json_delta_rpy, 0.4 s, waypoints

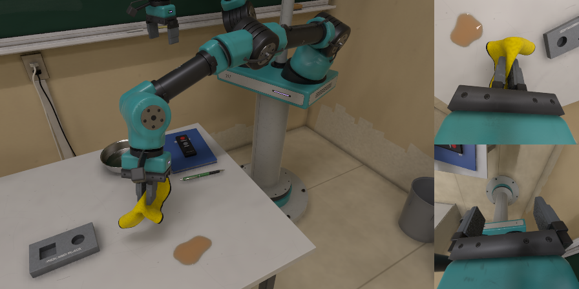R 509 -163 317, 0 0 -100, 0 -100 0, 94. L 918 234 122, 29 15 -95, 56 -83 4, 9. Camera 1163 666 596, -61 -54 -58, -66 75 -1

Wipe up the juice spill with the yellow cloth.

{"right": {"position": {"x": 0.0, "y": 0.1, "z": 0.0}}, "left": {"position": {"x": 14.3, "y": 29.0, "z": 3.0}, "rotation": {"roll": 1.4, "pitch": -3.0, "yaw": -13.8}, "grip": 0.05}}
